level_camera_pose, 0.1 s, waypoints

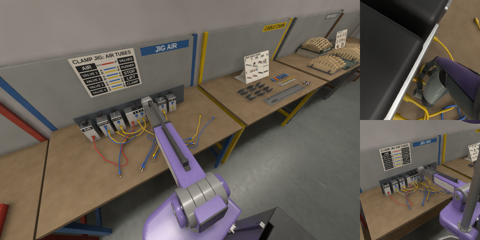R -257 800 749, -53 84 -8, 77 52 37, 0, tips 18 37 103, 20 58 104, 7 32 69, -8 29 64, -17 31 56. Base. Camera 838, 0 73 68, 100 0 0
R436700437447584492577552537000t500500500i500500500m500500500r500500500l500500500 B500500500

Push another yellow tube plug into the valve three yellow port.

R435700439t501505495i500493495r500500499l500500501
